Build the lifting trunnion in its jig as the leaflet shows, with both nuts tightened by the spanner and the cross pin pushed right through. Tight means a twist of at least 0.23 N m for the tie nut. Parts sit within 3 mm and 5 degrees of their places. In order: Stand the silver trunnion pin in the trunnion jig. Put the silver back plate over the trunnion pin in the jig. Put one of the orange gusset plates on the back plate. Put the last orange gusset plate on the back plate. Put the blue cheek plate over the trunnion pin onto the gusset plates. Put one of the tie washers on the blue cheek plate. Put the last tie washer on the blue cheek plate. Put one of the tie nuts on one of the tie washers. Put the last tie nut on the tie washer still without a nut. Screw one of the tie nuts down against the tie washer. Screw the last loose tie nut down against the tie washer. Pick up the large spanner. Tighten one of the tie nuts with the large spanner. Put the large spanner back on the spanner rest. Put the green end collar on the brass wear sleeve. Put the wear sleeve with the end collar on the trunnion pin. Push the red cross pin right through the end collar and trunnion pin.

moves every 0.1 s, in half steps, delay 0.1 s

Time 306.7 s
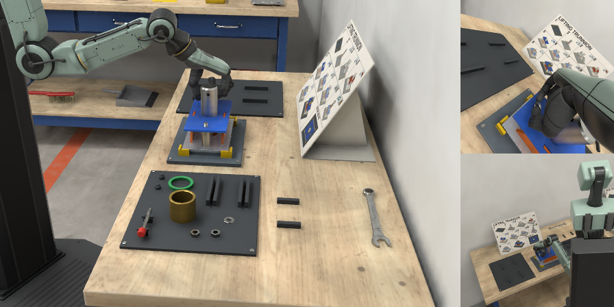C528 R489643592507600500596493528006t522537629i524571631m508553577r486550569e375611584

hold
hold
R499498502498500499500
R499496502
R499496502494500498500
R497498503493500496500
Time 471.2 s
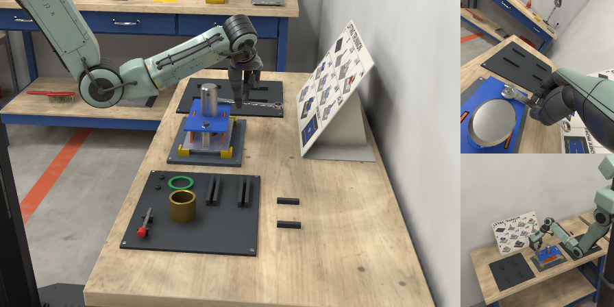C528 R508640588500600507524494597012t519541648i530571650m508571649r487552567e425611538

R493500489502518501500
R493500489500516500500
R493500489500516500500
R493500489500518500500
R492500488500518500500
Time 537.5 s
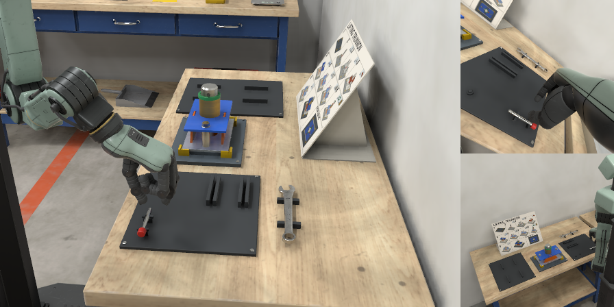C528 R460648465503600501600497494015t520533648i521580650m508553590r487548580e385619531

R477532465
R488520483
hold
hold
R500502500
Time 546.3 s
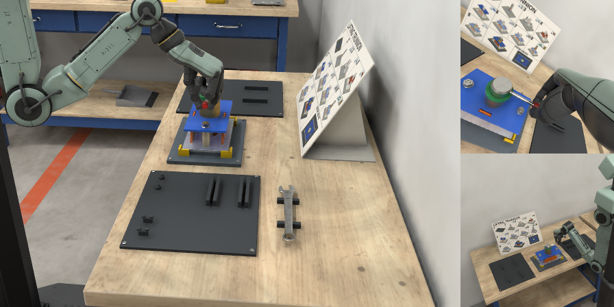C528 R485627550502600502599498486001t520542648i522570650m508554576r487551567e386619530

R500500510
R501500508
R502500510
R503500513
R503500513
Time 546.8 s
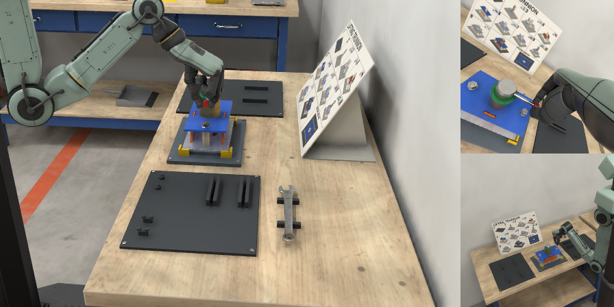C528 R486627553502600502599498486001t520542648i522570650m508554576r487551567e387619530

R501500511
R500498510
R500498510
R502498510
R502500510
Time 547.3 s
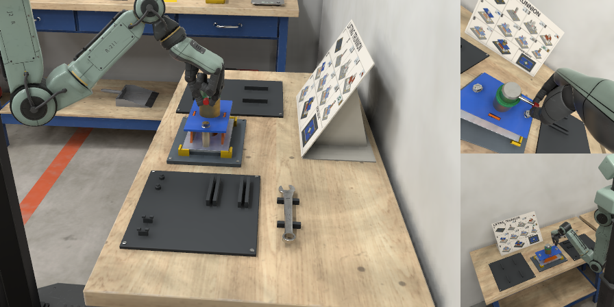C528 R486627556502600502599498486001t520542648i522570650m508554576r487551567e388619531

R501500511
R498500512
R498500512
R500500510
R501498511
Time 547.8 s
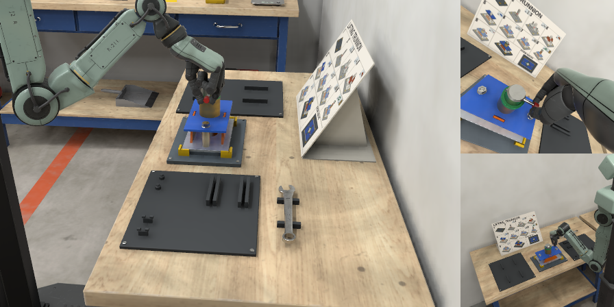C528 R486627559502600502599498486001t520542648i522570650m508554576r487551567e389619531

R501498511
R504500511
R503498513
R501498511
R501500511501500498500
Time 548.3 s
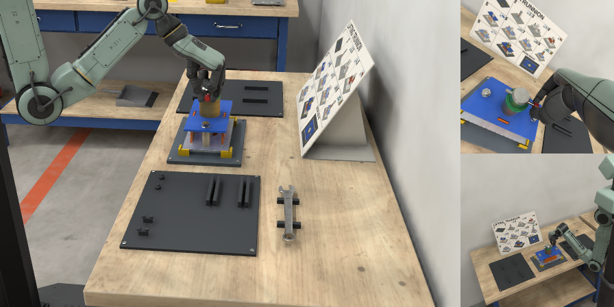C528 R486627562502600502599498486001t520542648i522570650m508554576r487551567e390619532

R501498508
hold
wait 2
R500500503
R499500507
hold
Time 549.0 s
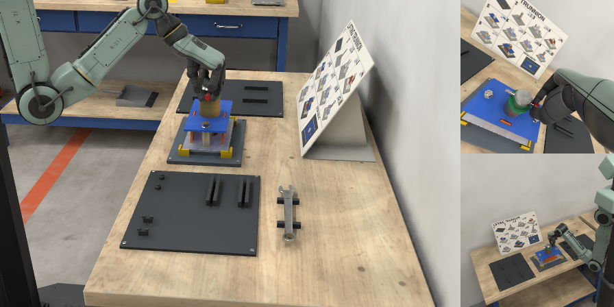C528 R486627563503600502599497486001t520542648i522570650m508554576r487551567e390619532

R500500503
hold
hold
hold
R500500500t505517494i502485495
R500500497
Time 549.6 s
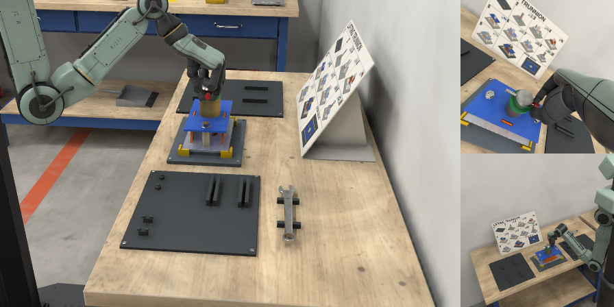C528 R486627564503600502599498486001t520542648i522570650m508554576r487551567e391619532

hold
hold
hold
R500500497
R499500494
hold
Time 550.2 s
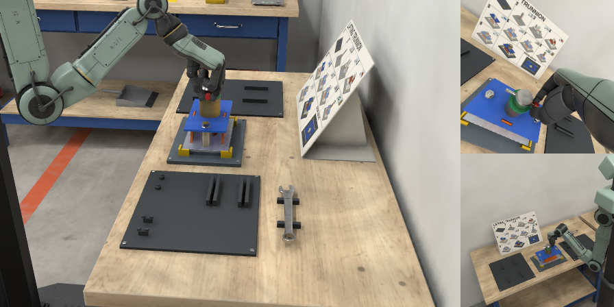C528 R486627563503600502599498486001t520542648i522570650m508554576r487551567e390619532

hold
hold
Rt502508498i501492498
Rt499500500i500499500
Rt500499500i500501500
hold
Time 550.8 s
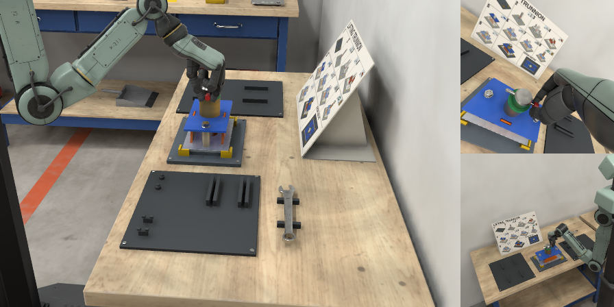C528 R486627563503600502599498486003t520541649i522571650m508554576r487551567e390619532

Rt501500500
Rt501499500i500501500
Rt500495500i499505500m500500501r500500501
Rt500490499i498509499m500500502r500498506
Rt499491500i498509500m500498508r500497508
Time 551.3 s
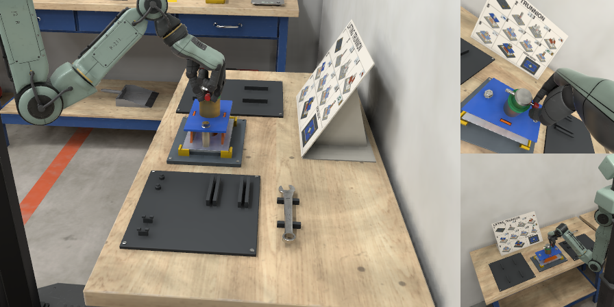C528 R486627563503600502599498486009t520537649i522576650m508554576r487551568e390619532

Ri499505500m500499505r500497508
Rm500499508r500499506
Rm500500506r500500504
R499496494m500500506
R498486483
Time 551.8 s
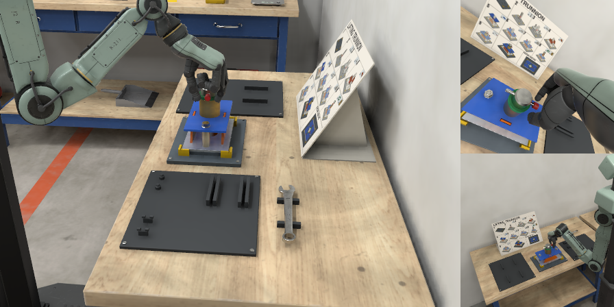C528 R486627563503600502599498486019t519529649i520583650m508552587r487548579e390619532

R496472476t500497500i499503500r500500501
R494454479t500493500i499507500
R492438478t500490500i499510500
R491430477t500489500i500511500m500500501
R495436478t500489500i500511500
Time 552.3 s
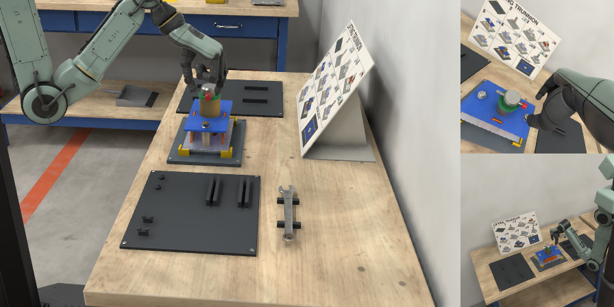C528 R485615557503600503599497486032t519521649i519591650m508552589r487548580e396618534

R500452482t500490500i500510500
R502470488t500493500
hold
hold
hold
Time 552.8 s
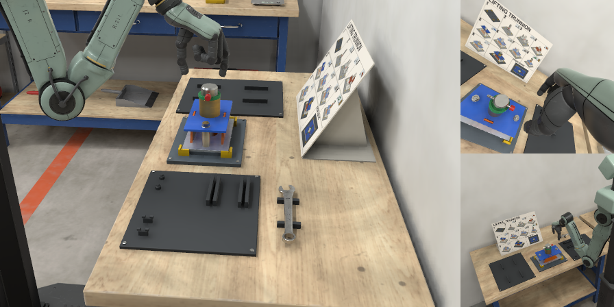C528 R484606553503600502599497486049t519509649i519603650m508552590r487548580e403618536

hold
hold
hold
hold
hold
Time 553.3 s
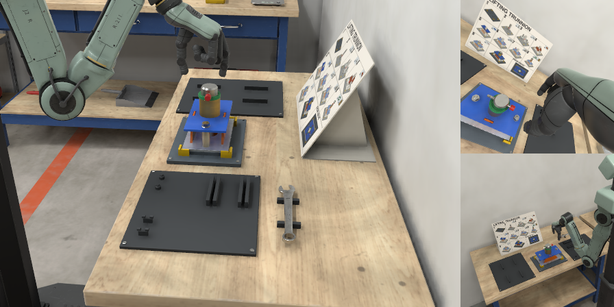C528 R484606553503600502599498486049t519509649i519603650m508552590r487548580e403617536

hold
hold
hold
hold
hold
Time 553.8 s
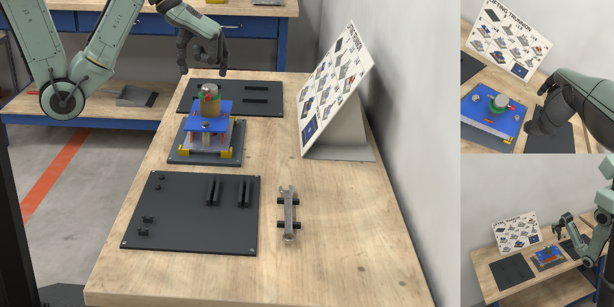C528 R484606553503600502599498486049t519509649i519603650m508552590r487548580e403617536

done
